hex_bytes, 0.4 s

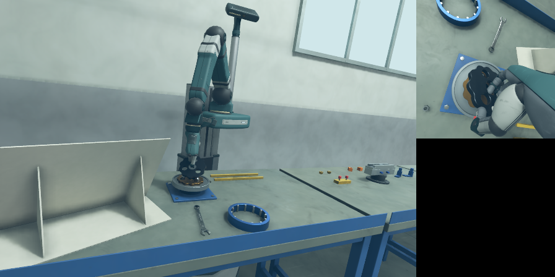R -34 275 920, 5 83 56, -9 56 -82, 18, tips 17 25 106, 18 71 108, 6 45 62. Base. Camera 404, 2 18 98, 100 -10 0

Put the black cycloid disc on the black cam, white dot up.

7FE8588BF65A7727E3F77800800800800800800800800800800800800
